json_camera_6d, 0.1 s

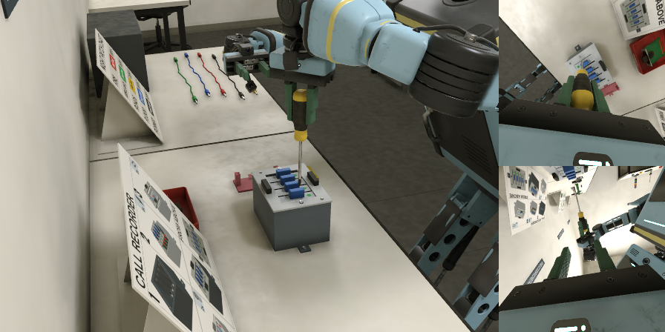R 18 -223 1300, 26 45 -85, 97 -15 21, 44. L 98 -96 1021, 3 88 48, -85 -23 47, 29. Base. Camera 702, -4 -88 -48
{"right": {"position": [0.018, -0.223, 1.300], "rotation": [0.036, 0.879, 0.476, 0.965, -0.154, 0.211], "gripper": 0.044}, "left": {"position": [0.098, -0.096, 1.021], "rotation": [-0.523, 0.423, -0.740, -0.852, -0.231, 0.470], "gripper": 0.029}, "base": [0.000, 0.000, 0.000]}

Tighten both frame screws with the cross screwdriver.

{"right": {"position": [0.017, -0.223, 1.301], "rotation": [0.037, 0.879, 0.475, 0.965, -0.154, 0.211], "gripper": 0.044}, "left": {"position": [0.093, -0.112, 1.037], "rotation": [-0.419, 0.447, -0.790, -0.908, -0.179, 0.380], "gripper": 0.000}, "base": [0.000, 0.000, 0.000]}
